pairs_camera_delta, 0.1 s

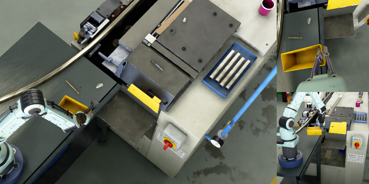R -198 92 1840, 16 -7 98, 87 48 -11, 2. Camera 1992, 8 -38 -92

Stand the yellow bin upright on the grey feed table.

position x=-40 y=+1 z=+11 rotation rx=+0.2 ry=-0.5 rz=-0.9 grip=-2
